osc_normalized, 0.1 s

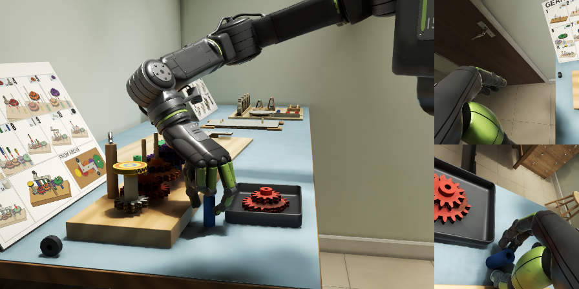R 422 -183 860, 0 0 -100, -59 81 0, 32, tips 15 23 124, 24 70 125, 6 70 125, -10 40 66, -21 39 60. L 424 -45 1273, 0 0 -100, -100 0 0, 96, tips 15 12 123, 21 -106 124, 4 -106 125, -13 -107 122, -28 -104 102. Base. Camera 665 493 1108, -35 -91 -20, -93 36 0

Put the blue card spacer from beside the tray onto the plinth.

[0.000, 0.000, 0.000, 0.000, 0.000, 0.000, 0.68, 0.000, 0.013, -0.003, 0.000, 0.000, 0.000, 0.000, -0.006, -0.003, 0.000, 0.000, 0.000, 0.000, 0.000, 0.000, 0.000, 0.000, 0.000, 0.000, 0.000, 0.000, -1.00, 0.000, 0.000, 0.000, 0.000, 0.000, 0.000, 0.000, 0.000, 0.000, 0.000, 0.000, 0.000, 0.000, 0.000, 0.000, 0.000, 0.000, 0.000]
